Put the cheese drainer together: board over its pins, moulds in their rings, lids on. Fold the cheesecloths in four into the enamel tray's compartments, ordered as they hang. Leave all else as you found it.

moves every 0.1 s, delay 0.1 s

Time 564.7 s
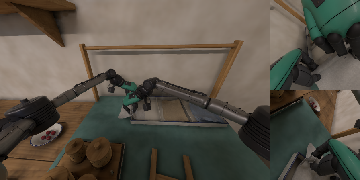C531 R492595350505597525401502511001t514537624i525552626m507553626r490541560l479541554e574549281 L495595380512597521401512501001t514467625i524452625m506450626r490459560l479460554e421553303 E513524

hold
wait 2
R500499499t502510497i498494498m499494497 L500499500t502486496i498505498m500505497r500499499
R500498499t502512496i498492497m499493496r500501498l500500498 Lt502484496i498506498r500499498l500499498
R500496499 L500497500m499506497r500499497
R500493499r500501497 L500494499500501501500
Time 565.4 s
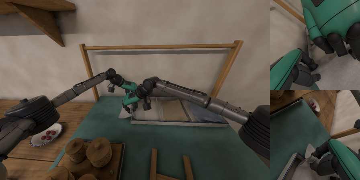C531 R492595350505597525401502511000t514537624i525552626m506553626r490542559l478541553e574548281 L495594380512597521401512501000t514466625i524452625m507450625r490458559l479459553e421553303 E513524

R500490499501500501500t502512496l500501498 L500491499500501502500t502484495r499499498l500500498
R501487499r500501498 L500489498500500503500
R501485498 L500488498500500503500
R501484498500500501500 L499486499500500502500
R500485498 L499486499500500502500r500500499
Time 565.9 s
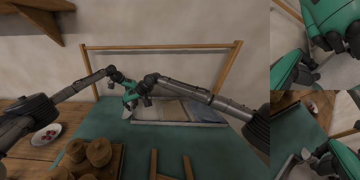C531 R492589350504596526401501511000t514537624i525551626m506554626r490543556l478542551e575547281 L495589380509597521400509502000t514465625i524451625m506450626r490457557l478459551e421551304 E513524

R500485499 L499486499
R499486499e500491501 L499487499
R499487499e500491500 L499488499l500499500e499492501
R499488499e500493500 L499488498
R499487499e500494500 L499487498
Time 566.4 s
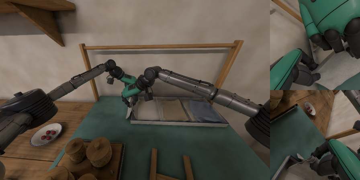C531 R492582349503597526401500511000t514537624i525551626m506554626r490543556l478542551e576543281 L494583379507598521400507502000t514465625i524451625m506450626r490457556l478458551e421547304 E513524

R499489498e500495500 L499489498
R499488498e500494500 L499488499
R499487498 L499487500
R499488498 L499488500
R499489499 L499488499
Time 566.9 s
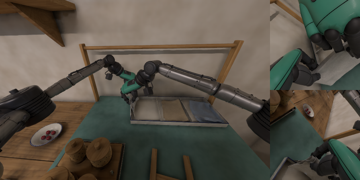C531 R492576349503596526401500511000t514537624i525551626m506554626r490543556l478542551e576540281 L493577379507598521400507502000t514465625i524451625m506450626r490457556l478458551e421544304 E513524

R499490499 L499489499
R499492499 L500491499
R499494499 L501493500
R500497499 L500496500
hold
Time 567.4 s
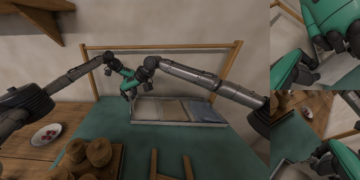C531 R491572348503596526401500511000t514537624i525551626m506554626r490543556l478542551e575538281 L493573378507598521400507502000t514465625i524451625m506450626r490457556l478458551e421543304 E513524

hold
hold
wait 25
R499499499 L499499500
R497500500 L497499500
R494500500 L494499500
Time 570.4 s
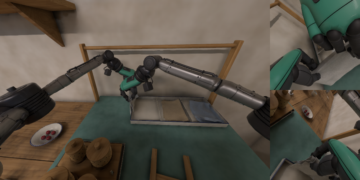C531 R491572348503597526401500511000t514537624i525551626m506554626r490543556l478542551e575538281 L493572378507598521400507502000t514465625i524451625m506450626r490457556l478458551e421543304 E513524

R491500501 L490500500
R488500501 L487501501500500501500
R487501501 L486501501
R486502500 L486501501
R487503501 L487502501
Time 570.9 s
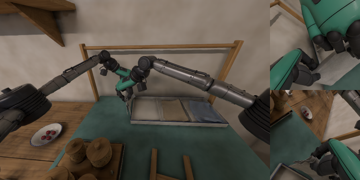C531 R486573349503597526401500511000t514537624i525551626m506554626r490543556l478542551e571538282 L487573379507598521400506502000t514465625i524451625m506450626r490457556l478458551e418543303 E513524

R489505500 L489504501
R492507500 L492507501
R495509500500500501500 L495510501
R497510500 L497511501
R498510499 L497510500
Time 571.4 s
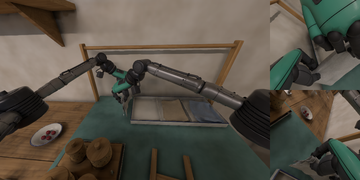C531 R481576349502597526401500511000t514537624i525551626m506554626r490543556l478542551e567539283 L483576379506598521400506502000t514465625i524451625m506450626r490457556l478458551e416544302 E513524

R498508499 L498507500
R499505499e500499500 L499505500
R500503499 L499503500
L500502500
hold
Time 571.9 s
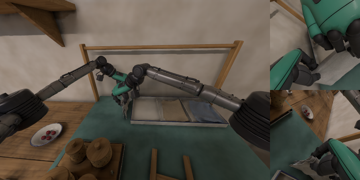C531 R481580349502597526401499511000t514537624i525551626m506554626r490543556l478542551e567541283 L482579380506598521400506502000t514465625i524451625m506450626r490457556l478458551e415546302 E513524

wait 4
R500500500
L501500500
R502500500 L503500499
R504500500 L506501499
R508501500 L509501499
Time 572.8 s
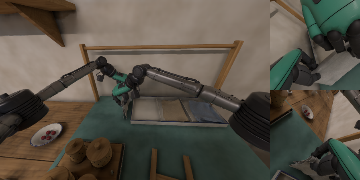C531 R481580349502597526401499511000t514537624i525551626m506554626r490543556l478542551e567541283 L483580379506598521400506502000t514465625i524451625m506450626r490457556l478458551e415546302 E513524

R510502500500500499500 L511502499
R512503500 L513503498e504498502
R513504500 L514503498
R514504499500500501500 L514503498
R514503499 L514504499
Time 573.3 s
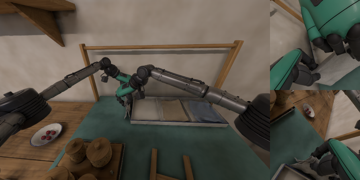C531 R486581349503597526401500511000t514537624i525551626m506554626r490543556l478542551e571542282 L488581379506598521400506502000t514465625i524451625m506450626r490457556l478458551e418546303 E513524

R514504499500500501500 L514505499500500501500
R514505499500500502500 L514505499500500502500
R514506499 L515505498501500502500
R515505499500500502500 L515505498501500502500
R514505498 L515505497500500502500
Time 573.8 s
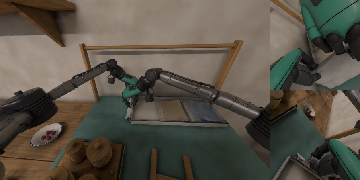C531 R493584349500597526401497511000t514537624i525551626m506554626r490543556l478542551e578545280 L495584378504598521400504502000t514465625i524451625m506450626r490457556l478458551e422546304 E513524

R514505498500500502500e513503494 L514505498500500502500
R513504499500500502500e512502494 L513505499
R513504499500500502500 L513504499500500501500
R510504499 L510503499500500501500
R507503499 L507501500
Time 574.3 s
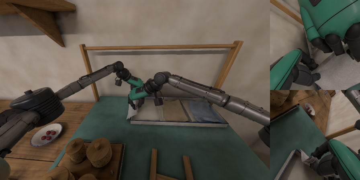C531 R500587349497596526401494511000t514537624i525551626m506554626r490543556l478542551e584547277 L502587378502598521400501502000t514465625i524451625m506450626r490457556l478458551e427547306 E513524

L503501500501500501500
R502500500
hold
R500499500500500501500
hold
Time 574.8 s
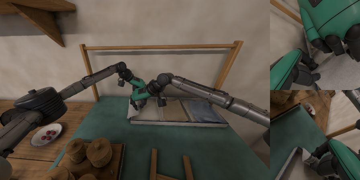C531 R502587348497596526401494511000t514537624i525551626m506554626r490543556l478542551e585548276 L504587378500598522400500502000t514465625i524451625m506450626r490457556l478458551e428547306 E513524

hold
hold
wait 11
L500500500499500500500
hold
hold
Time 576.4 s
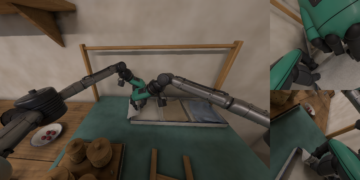C531 R502587348496596526401493511000t514537624i525551626m506554626r490543556l478542551e585548276 L504588378500598521400500502000t514465625i524451625m506450626r490457556l478458551e429547306 E513524

L501499499
hold
hold
Rm499492497
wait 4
R501500499
hold
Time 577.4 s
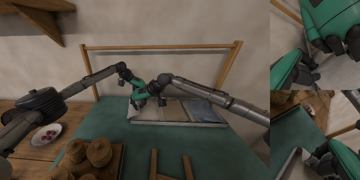C531 R502587348496596526401493511000t514537624i525551626m506553626r490543556l478542551e585548276 L504587378500598521400500502000t514465625i524451625m506450626r490457556l478458551e429547306 E513524

R503502499 L503500500500500501500
R505503499500500501500 L505502500
R508504499501500502500 L508504499500500502500
R510505499501500503500 L509506500500500503500
R512508499500500503500 L512507500500500504500
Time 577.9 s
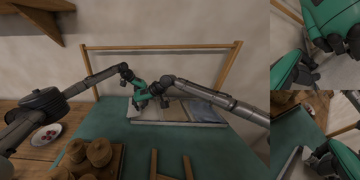C531 R504589348495596527401491511000t514537624i525551626m506553626r490543556l478542551e587549275 L506589377498598521400498502000t514465625i524451625m506450626r490457556l478458551e431547307 E513524

R512509500500500503500 L513507500500500505500
R513509500500500503500 L513507500501500504500
R513507499501500503500 L512506500501500504500
R513507498 L511507499500500503500
R511507499500500502500 L512506499500500502500
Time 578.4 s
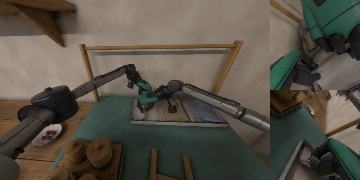C531 R510593348490595528402486511000t514537624i525551626m506553626r490543556l478542551e592554271 L512592378491597521400491502000t514465625i524451625m506450626r490457556l478458551e438547308 E513524

R510506499 L511506500
R509506499 L510506499
R509505499 L509506499
R508506499 L510505499
R508506499 L510505499
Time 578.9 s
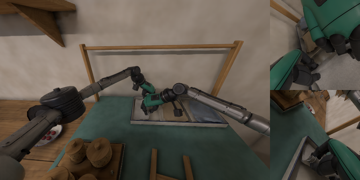C531 R515596348488595528402485511000t514537624i525551626m506553626r490543556l478542551e595556269 L518596377490597521401490502000t514465625i524451625m506450626r490457556l478458551e444547308 E513524

R509506499e506500496 L509505499
R508505499 L508505499e507498500
R507504499 L507504499e507498500
R505503499 L506502499e506498500
R504503499 L504503498e504501500
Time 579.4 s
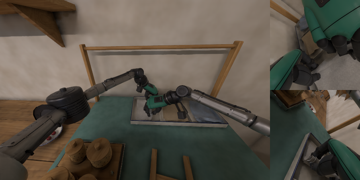C531 R519599347488595528402485511000t514537624i525551626m506553626r490543556l478542551e597557267 L522598377490597521401490502000t514465625i524451625m506450626r490457556l478458551e448548308 E513524

L502501500e502500501
R501500500 Le501500501
hold
hold
hold
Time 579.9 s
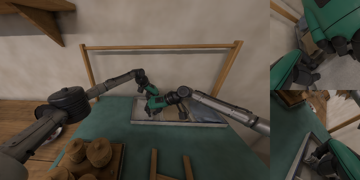C531 R520599347488595527402485511000t514537624i525551626m506553626r490543556l478542551e598557266 L523599377490597521401490502000t514465625i524451625m506450626r490457556l478458551e449547308 E513524

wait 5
Rt502511497i497494498m500494497 Lt502486496i498506498m500505497l500501500
R501499500t502503499i499503500m500502498r500498502l500499501 L500500500t502495498i500497500m501496499r500502502l500501501
Rt501491500i500512500m501513499r500499505l501498505 Lt501507499i501485501m501485499r500502506l501501504
Rt501485500i500514499m500518499r500498509 Lt501513500i501478501m500481500r500502509l501502508
Rt500484500i500518499m500516500l501499504 Lt500515500i500481500m500482500l501502507
Rt500491500i499511500m500508500 Lt500509500i499488498m500491500
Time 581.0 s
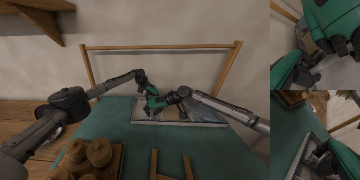C531 R520599347488595527402485511009t515535624i524557626m506560625r490541559l478540554e598557266 L523599377490597521401490502009t515466624i525444627m507441625r490459559l478459553e449548308 E513524

Rr500500502l500500502 Lt500503500i499496499m500497500r500500502
Li499499499l501500501
Rl500500502
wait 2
R501500500l501500501 L500500500
R503499500
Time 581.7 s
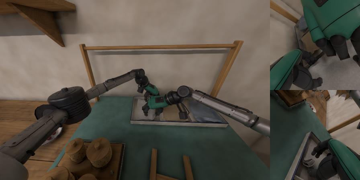C531 R520599347488595527402485511035t515522624i523571625m506571625r490541566l478540558e598557266 L523599377490597521401490502035t515478625i524429625m507428625r490460566l479461559e449548308 E513524

R504497500 L502499500
R505495499500500501500l500499501 L503497500
R505494499 L504494499500500501500
R505495499 L505493499
R505494500 L506493499
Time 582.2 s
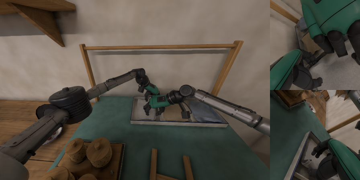C531 R522598347487595527402484511035t515522624i523571625m506571625r490541566l479539560e599557265 L524598377490597521401489502035t515478625i523429625m507428625r490460566l479461559e450547308 E513524

R506495500 L506494500
R507495500 L506495500
R507495499 L506495500
R507494499 L506494499500500499500
R505494499500500499500 L505493499
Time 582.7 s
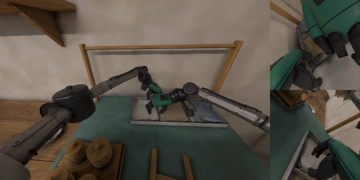C531 R525596347487595528402484511035t515522624i523571625m506571625r490541566l479539560e600556264 L526595377489597521401489502035t515478625i523429625m507428625r490460566l479461559e453546308 E513524

R503493499 L504493499500500498500
R501492499500501499500 L502492499500500497500
R501491499500501498500 L500492499500500497500
R500491499 L499492498500500497500
R500491499500500498500 L499491499500500497500
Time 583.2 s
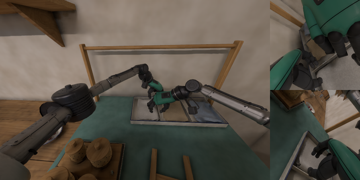C531 R527592347489596528402486512035t515522624i523571625m506571625r490541566l479539560e601554264 L528592376493598521400492502035t515478625i523429625m507428625r490460566l479461559e453545308 E513524

R500491498 L499491499500500496500
R499491499499500498500 L500491499500500496500
R500492499 L499493499500500497500
R499494500 L500495499500500498500
R500496499 L500496499
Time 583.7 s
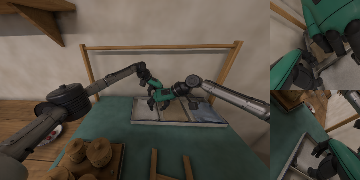C531 R527588346492596527401489512035t515522624i523571625m506571625r490541566l479539560e601552265 L528588376498598521400498502035t515478625i524429625m507428625r490460566l479461559e449545308 E513524

R500498499500501499500
L499498500
R500500500500500500500
hold
hold
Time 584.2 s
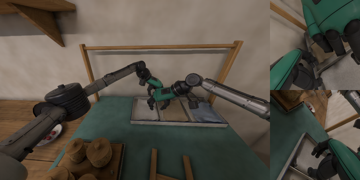C531 R527587346493596527401490512035t515522624i523571625m506571625r490541566l479539560e601551265 L528587376499598521400499502035t515478625i524429625m507428625r490460566l479461559e448545308 E513524

hold
R500499499t500495500i500505500m500505500 Lt500504500i500495500m500496500
R501498499500501500500t500490500i500510500m500510500 L498499499500499499500t500510500i500490500m500490500
R504496498499503500500t500485500i500515500m500515500 L494496498499497499500t500515500i500485500m500485500
R507493498498506500500t500482500i500517500m500517500 L489493498499495499500t500517500i500483500m500483500
R512489496497509499500t500481500i500518500m500518500 L484488498499492499500t500518500i500483500m500482500
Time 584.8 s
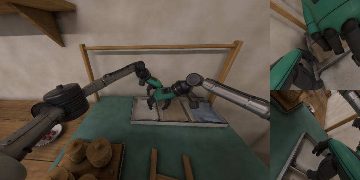C531 R527586346493596527402489514052t515513624i523581626m506581625r490541566l479539560e602551265 L527586376500598520400500500052t515487625i524419625m507420625r490460566l479461559e446545308 E513524

R516486495496512499500t500482499i500517499m500518500e512486491 L479486496499489498500t500518499i500484500m500482500
R519484494496514499500t500486499i500513499m500514500 L473483495498487497500t500515498i500489500m500485500e463492497
R519484493495515500500i500508499 L470482494498486497500
R519484494495515500500m500504500 L468482492498485498500i500496499
R520486496494516500500 L468485489497485498500
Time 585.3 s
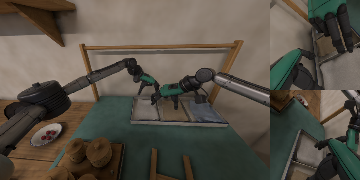C531 R536579343499598521407492535096t515489623i524605624m507605625r490541566l479539560e607545260 L516579374500598518402503481096t515511623i524397625m507395626r490460566l479461559e431542307 E513524

R519487497495516500500 L467486487497484499500
R517489497495515500500 L466486485497484499500
R517489497495515500500 L464487484497484499500
R517488496495515500500 L463486484496484498500
R518488496495515500500 L464485484496484498500e468491481
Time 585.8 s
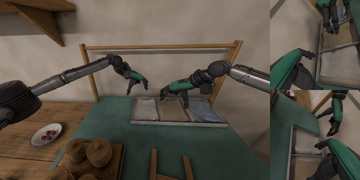C531 R545573341503599512419495559096t515488623i523604625m507606625r490541566l479539560e611541255 L499572367498599514411505455096t515512623i524394624m507394625r490460566l479461559e412539301 E513524

R517488496495515501500 L466486483496484499500
R517488497495516501500 L467488484497484499500
R516487497495516500500 L468489485497484499500
R514488497495515500500 L470489485497485499500
R513489498495515500500e502489496 L473489483497485499500
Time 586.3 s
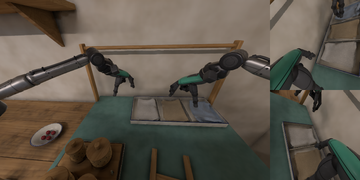C531 R553568339504600503436500577096t515488623i523604625m507606625r490541566l479539560e614537252 L483566360498600509426505433096t515512623i524394624m507394625r490460566l479461559e397536291 E513524

R513489498495516500500 L475489482497486499500
R513488498495516500500 L476489482497486499500
R513487498496516501500 L477489483497486499500
R513488498496516501500 L478490483497486500500
R512488498496515500500 L479490484497487500500
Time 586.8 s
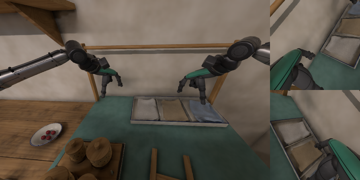C531 R560562337502600493462507592096t515488623i523604625m507606625r490541566l479539560e614532250 L469560350500600503447503415096t515512623i524394624m507394625r490460566l479461559e388534282 E513524

R510489499496513500500 L481490486498488499500
R508491499497511500500 L485493489498491499500
R507494499497508500500 L489495491499493500500
R505497499498505500500 L494497494499496500500
L497498497
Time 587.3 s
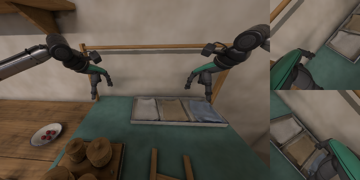C531 R565557336499599487483513598096t515488623i523604625m507606625r490541566l479539560e614529250 L461556343500600500464500407096t515512623i524394624m507394625r490460566l479461559e384534275 E513524

hold
hold
hold
hold
R500500500
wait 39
R501500500t500509502i500496501m500496500
R502501501t500514502i500491501m500490500
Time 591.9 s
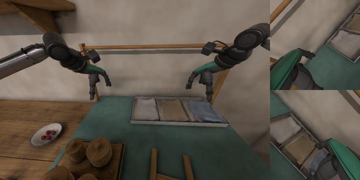C531 R565557336499599486484514598096t515488623i523604625m507606625r490541566l479539560e614529250 L460555343501600500466500406096t515512623i524394624m507394625r490460566l479461559e383534275 E513524

R505505502501501500500t500516501i500490500m500488500
R509509504502502499500t500511500m500488500
R515514507503503499500t500509500m500488500
R521519511504503500500t500511500i501495499m500488500
R526524513505504500500t500512500i500489500m500488500
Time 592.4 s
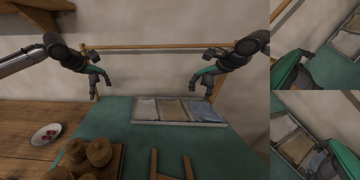C531 R569560338499599488487511598071t515506625i523592626m507591625r490541566l479539560e615531249 L460555343501600500466500406096t515512623i524394624m507394625r490460566l479461559e383534275 E513524

R529526513506505499500t500510500i500489500m500488500e507509489
R529527513506505499500t500508500i500489500m500489500e506508490
R529528514506505499500t500502500i500490500m500495500
R528530516505504499500t500502500i500495500m500497500
R527531517504503499500t500499500
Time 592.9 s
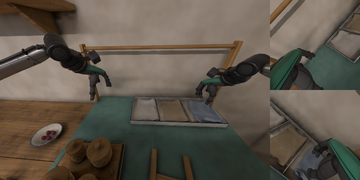C531 R584575346500600498496502600040t515520625i524575626m506574625r490541566l479539560e618536245 L460556343501600500466500406096t515512623i524394624m507394625r490460566l479461559e383534275 E513524

R525531517503502500500t500505499i500499499m500496499l500500499
R524530516t500502500i500497500m500499500 L500499500
R522528515501501500500t500505499m500498499
R518526512t500499500m500501500l501500500
R513522509
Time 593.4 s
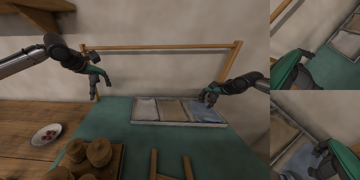C531 R597590355500600501498499600034t515523624i524572626m506571625r490541566l478539559e617542247 L460556343501600500466500406096t515512623i524394624m507394625r490460566l479461559e383534275 E513524

R508518506501500499500
R505514504
R502512502
R500508500
R499505500e500498500
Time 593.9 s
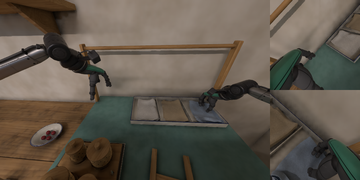C531 R600598357501600502498498600036t515521624i523572626m506572625r490541566l479539559e615546249 L460556343501600500466500406096t515512623i524394624m507394625r490460566l479461559e383534275 E513524

R499502500
hold
hold
R500500499
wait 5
R500500500
R499501500
R499502500
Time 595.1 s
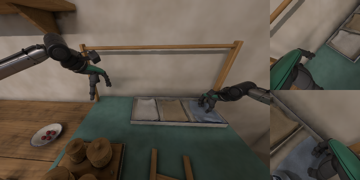C531 R600600357501600502498498600036t515521624i523572626m506572625r490541566l479539559e615546249 L460556343501600500466500406096t515512623i524394624m507394625r490460566l479461559e383534275 E513524

R499503500
R500503500
R500504500
R500504500
R500504501500500501500
